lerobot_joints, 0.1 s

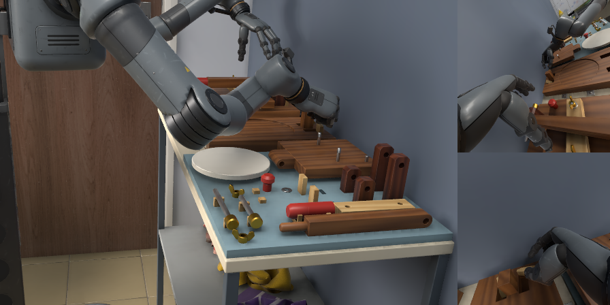R joints 29 35 -47 96 0 -53 122, 681 -95 886, 45 57 -69, 76 -65 -4, 11, tips 17 26 123, 25 63 125, 6 44 75, -13 40 67. L joints 40 23 10 83 63 -97 -50, 652 235 980, 9 -19 -98, -39 90 -21, 96, tips 17 13 122, 29 -106 123, 6 -107 125, -18 -107 121. Torso joints 651. Base. Camera -91 -1167 1246, 41 85 -34, 91 -41 6
{"right_j1.pos": 28.7, "right_j2.pos": 35.5, "right_j3.pos": -46.5, "right_j4.pos": 95.9, "right_j5.pos": 0.0, "right_j6.pos": -53.4, "right_j7.pos": 122.0, "right_grip.pos": 11, "right_thumb_x.pos": 16.7, "right_thumb_y.pos": 26.5, "right_thumb_z.pos": 123.4, "right_index_x.pos": 25.0, "right_index_y.pos": 63.3, "right_index_z.pos": 125.1, "right_middle_x.pos": 5.6, "right_middle_y.pos": 43.9, "right_middle_z.pos": 75.5, "right_ring_x.pos": -13.1, "right_ring_y.pos": 40.2, "right_ring_z.pos": 67.4, "left_j1.pos": 39.5, "left_j2.pos": 22.9, "left_j3.pos": 9.7, "left_j4.pos": 82.6, "left_j5.pos": 62.9, "left_j6.pos": -97.3, "left_j7.pos": -50.4, "left_grip.pos": 100, "left_thumb_x.pos": 16.9, "left_thumb_y.pos": 12.7, "left_thumb_z.pos": 121.9, "left_index_x.pos": 29.1, "left_index_y.pos": -106.0, "left_index_z.pos": 123.5, "left_middle_x.pos": 5.6, "left_middle_y.pos": -106.9, "left_middle_z.pos": 124.6, "left_ring_x.pos": -18.0, "left_ring_y.pos": -107.0, "left_ring_z.pos": 121.0, "t1.pos": 651.4, "forward.pos": 0.0, "left.pos": 0.0, "turn_left.pos": 0.0}

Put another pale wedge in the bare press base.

{"right_j1.pos": 28.5, "right_j2.pos": 35.1, "right_j3.pos": -46.6, "right_j4.pos": 95.2, "right_j5.pos": -0.4, "right_j6.pos": -52.9, "right_j7.pos": 122.1, "right_grip.pos": 10, "right_thumb_x.pos": 16.8, "right_thumb_y.pos": 28.3, "right_thumb_z.pos": 123.4, "right_index_x.pos": 25.1, "right_index_y.pos": 63.5, "right_index_z.pos": 125.1, "right_middle_x.pos": 5.6, "right_middle_y.pos": 43.9, "right_middle_z.pos": 74.3, "right_ring_x.pos": -13.1, "right_ring_y.pos": 40.2, "right_ring_z.pos": 66.8, "left_j1.pos": 39.6, "left_j2.pos": 22.9, "left_j3.pos": 9.7, "left_j4.pos": 82.5, "left_j5.pos": 62.9, "left_j6.pos": -97.3, "left_j7.pos": -50.4, "left_grip.pos": 100, "left_thumb_x.pos": 16.9, "left_thumb_y.pos": 12.7, "left_thumb_z.pos": 121.9, "left_index_x.pos": 29.1, "left_index_y.pos": -106.0, "left_index_z.pos": 123.5, "left_middle_x.pos": 5.6, "left_middle_y.pos": -106.9, "left_middle_z.pos": 124.6, "left_ring_x.pos": -18.0, "left_ring_y.pos": -107.0, "left_ring_z.pos": 121.0, "t1.pos": 651.3, "forward.pos": 0.0, "left.pos": 0.0, "turn_left.pos": 0.0}
